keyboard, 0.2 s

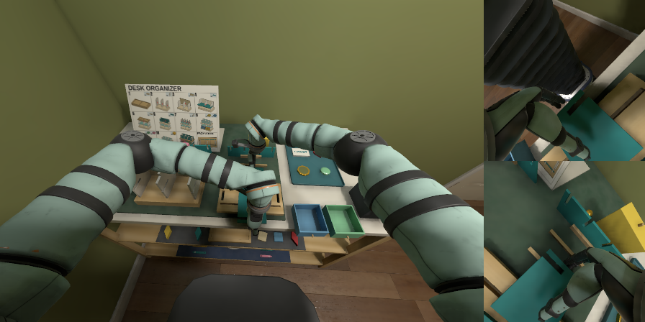R 40 528 412, -2 84 -55, 4 55 84, 80, tips 12 -7 104, 18 86 105, 3 85 106. L 33 528 224, 3 84 54, 3 -54 84, 80, tips 12 7 104, 18 -86 105, 4 -85 105. Base. Camera 1386, 0 75 66, 100 0 0

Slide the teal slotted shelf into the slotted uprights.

R> d1 f3 s2 L> d1 f4 w6 x1
